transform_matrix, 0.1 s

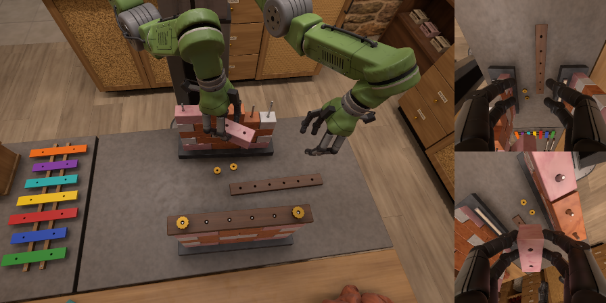R 443 91 257, 9 20 -98, -89 45 1, 33, tips 19 -24 146, 18 25 146, -18 25 146, -18 -24 146. L 473 329 220, 0 -27 -96, 100 -1 0, 48, tips 18 33 147, 18 -32 146, -18 -33 147, -18 32 147. Base. Camera 800 61 782, -47 5 -88, 6 100 2
right matrix: -0.438 -0.894 0.092 0.443 -0.873 0.447 0.195 0.091 -0.216 0.005 -0.976 0.257; gripper: 0.033; thumb: 0.019 -0.024 0.146; index: 0.018 0.025 0.146; middle: -0.018 0.025 0.146; ring: -0.018 -0.024 0.146
left matrix: 0.007 1.000 0.002 0.473 0.962 -0.006 -0.275 0.329 -0.275 0.004 -0.962 0.220; gripper: 0.048; thumb: 0.018 0.033 0.147; index: 0.018 -0.032 0.146; middle: -0.018 -0.033 0.147; ring: -0.018 0.032 0.147
base: 0.000 0.000 0.000

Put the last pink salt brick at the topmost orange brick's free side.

right matrix: -0.303 -0.951 0.068 0.421 -0.923 0.310 0.228 0.119 -0.238 0.006 -0.971 0.281; gripper: 0.019; thumb: 0.019 0.004 0.133; index: 0.018 -0.014 0.126; middle: -0.018 -0.014 0.127; ring: -0.018 0.014 0.127
left matrix: 0.007 1.000 0.003 0.473 0.962 -0.006 -0.275 0.328 -0.275 0.005 -0.962 0.220; index: 0.018 -0.031 0.146; middle: -0.018 -0.032 0.147
